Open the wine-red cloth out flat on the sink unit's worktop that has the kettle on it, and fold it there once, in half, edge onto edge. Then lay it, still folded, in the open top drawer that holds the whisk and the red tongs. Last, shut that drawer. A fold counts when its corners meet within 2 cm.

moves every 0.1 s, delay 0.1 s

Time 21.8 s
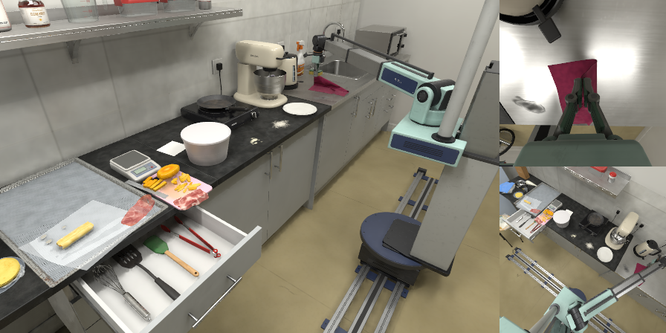C533 R612655790501600501555499584002e622600767

R486523478
R490519484
R494513490
R497508495
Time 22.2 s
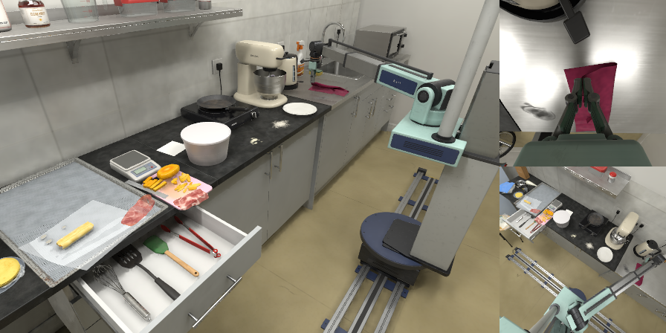C533 R607663781501600501555499584002e618607758

R498503498
hold
hold
hold
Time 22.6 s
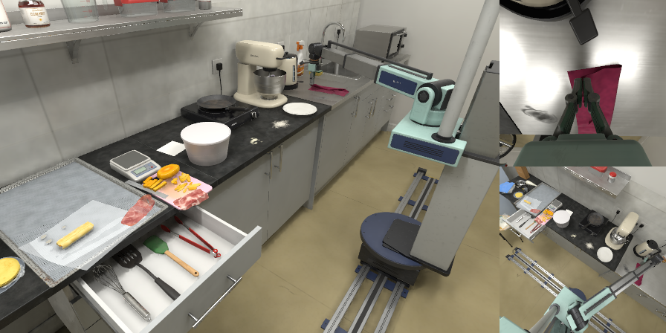C533 R606665780500600500555499584002e617609757

hold
R498506500
R496512501
R494517501
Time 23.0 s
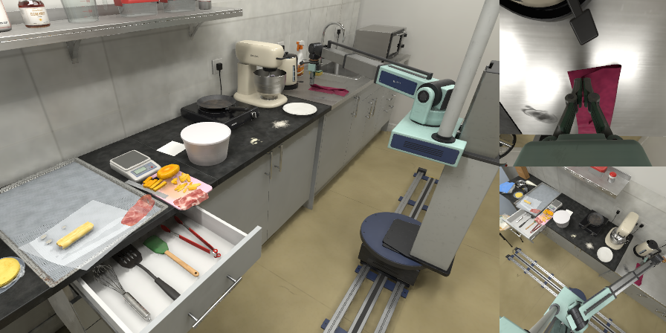C533 R606665780500600500555499584002e617609757

R493517502
R495512501
hold
R499502500500500501500
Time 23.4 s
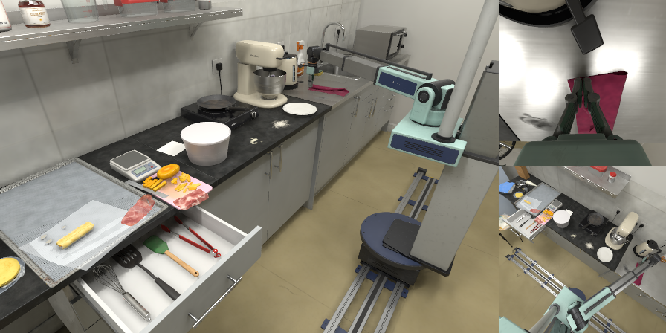C533 R604670780500600500555499584002e615614758

R500500499
hold
hold
R500500500500500500520
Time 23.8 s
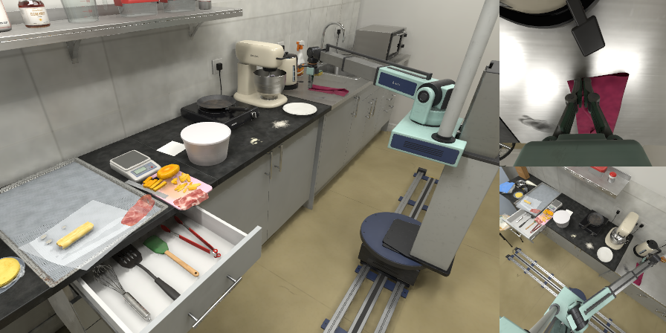C533 R603671780500600500555500584002e615614758

R499500500
R499500499
R498500498
R496500494
